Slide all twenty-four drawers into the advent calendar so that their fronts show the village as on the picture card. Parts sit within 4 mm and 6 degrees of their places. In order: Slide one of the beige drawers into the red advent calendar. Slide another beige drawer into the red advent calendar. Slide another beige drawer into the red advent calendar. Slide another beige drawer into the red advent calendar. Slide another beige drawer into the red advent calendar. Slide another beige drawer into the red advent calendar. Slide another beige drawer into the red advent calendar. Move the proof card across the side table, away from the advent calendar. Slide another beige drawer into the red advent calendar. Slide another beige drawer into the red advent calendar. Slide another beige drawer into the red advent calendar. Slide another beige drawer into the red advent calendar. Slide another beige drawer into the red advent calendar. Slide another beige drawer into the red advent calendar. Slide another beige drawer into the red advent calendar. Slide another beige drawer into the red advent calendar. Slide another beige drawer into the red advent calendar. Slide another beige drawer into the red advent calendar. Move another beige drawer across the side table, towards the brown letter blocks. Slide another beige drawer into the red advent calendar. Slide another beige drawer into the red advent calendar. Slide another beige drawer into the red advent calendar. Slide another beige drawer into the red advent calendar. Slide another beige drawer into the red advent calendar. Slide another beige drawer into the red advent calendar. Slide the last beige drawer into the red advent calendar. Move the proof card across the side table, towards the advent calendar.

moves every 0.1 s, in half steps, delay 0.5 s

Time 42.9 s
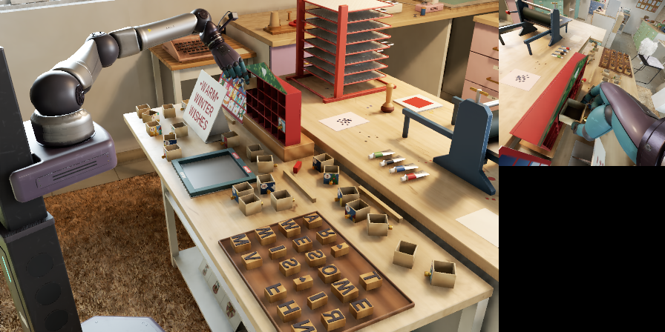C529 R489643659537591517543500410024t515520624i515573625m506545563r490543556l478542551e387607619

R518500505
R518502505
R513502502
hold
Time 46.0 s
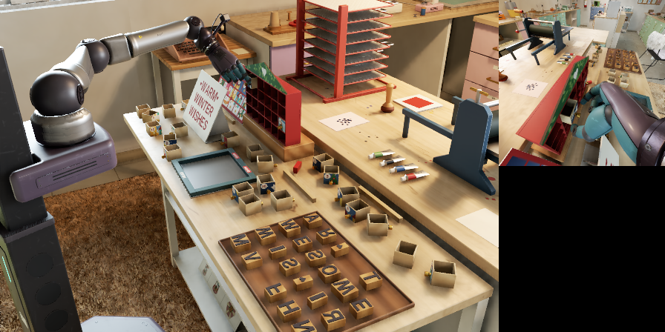C529 R489644659550583523543499410028t515517624i515576625m506544574r490541566l479540559e378612619

Rt500502500i500496500
Rt500502500
Ri500497500
Rt500508498i501491497m500500498r500500498l500500499
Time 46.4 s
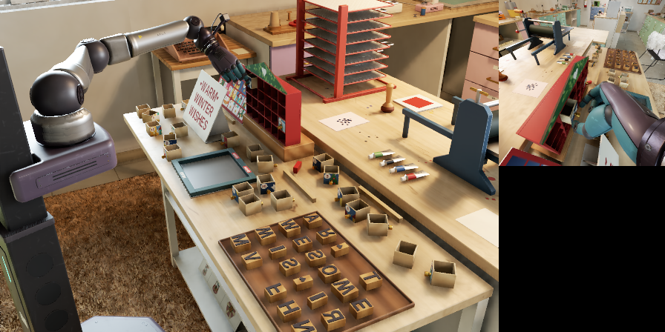C529 R489643660550583523543499410013t515527624i515565625m506543575r490540566l479540559e378612619

Rt500502500i501497499m500500499r500500499l500499500
R502502496t500508498i501492497m500500498r500500498l500500499
R507502499t500498501i499506502m500500501r500500501l500500501
R514500503
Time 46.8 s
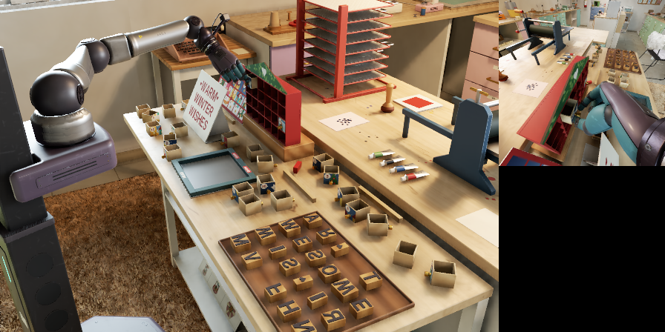C529 R489643660550583523543499410005t515531624i516560626m506544575r490541566l479540559e378612619

R518500505
R520500506e529496501
R521500506
R520502506
